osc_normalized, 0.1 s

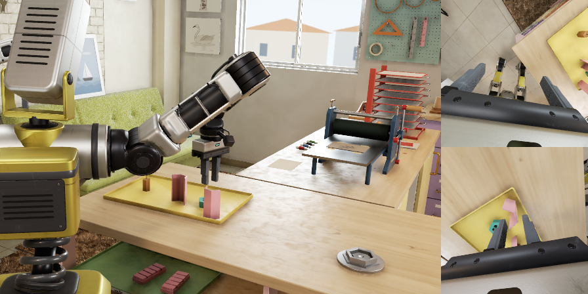R 272 -424 127, 0 0 -100, -61 79 0, 31. L 402 35 296, 0 0 -100, 0 -100 0, 110. Base. Camera -1055 -187 569, 95 -19 -25, -19 -98 4

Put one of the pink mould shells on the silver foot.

[0.000, 0.003, -0.010, 0.000, 0.007, 0.000, 0.43, 0.000, 0.000, 0.000, 0.000, 0.000, 0.000, -1.00, 0.000, 0.000, 0.000]
